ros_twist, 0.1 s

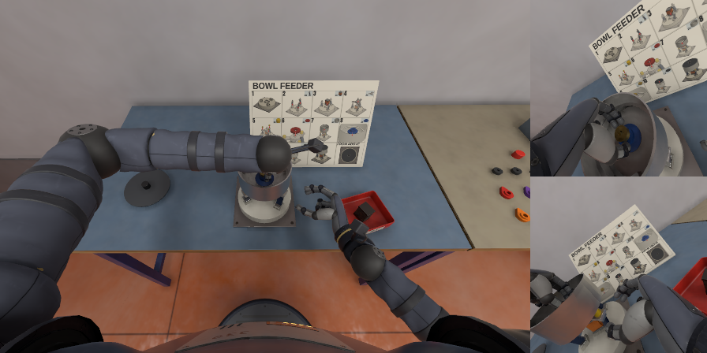R 434 -113 123, 47 82 -31, 87 -50 -1, 46, tips 15 17 124, 24 77 126, 6 77 125, -10 40 66, -21 39 59. L 501 2 167, 1 0 -100, -96 -29 -1, 33, tips 15 -23 125, 23 -70 126, 7 -71 125, -10 -40 66, -21 -39 60. Base. Head 0 55. Camera 122 0 679, 57 0 -82, 0 -100 0

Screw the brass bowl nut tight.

right_twist: {linear: {x: 0.000, y: 0.000, z: 0.000}, angular: {x: 0.00, y: 0.00, z: 0.00}}
right_gripper: {position: 0.045}
right_thumb: {thumb_x: 0.000, thumb_y: 0.000, thumb_z: 0.000}
right_index: {index_x: 0.000, index_y: 0.000, index_z: 0.000}
right_middle: {middle_x: 0.000, middle_y: 0.000, middle_z: 0.000}
right_ring: {ring_x: 0.000, ring_y: 0.000, ring_z: 0.000}
right_little: {little_x: 0.000, little_y: 0.000, little_z: 0.000}
left_twist: {linear: {x: 0.000, y: 0.000, z: 0.000}, angular: {x: 0.00, y: 0.00, z: 0.00}}
left_gripper: {position: 0.031}
left_thumb: {thumb_x: 0.000, thumb_y: -0.036, thumb_z: 0.000}
left_index: {index_x: 0.000, index_y: 0.034, index_z: 0.000}
left_middle: {middle_x: 0.000, middle_y: 0.022, middle_z: 0.001}
left_ring: {ring_x: 0.000, ring_y: 0.000, ring_z: 0.000}
left_little: {little_x: 0.000, little_y: 0.000, little_z: 0.000}
cmd_vel: {linear: {x: 0.000, y: 0.000}, angular: {z: 0.00}}
head: {pan: 0.00, tilt: 0.00}
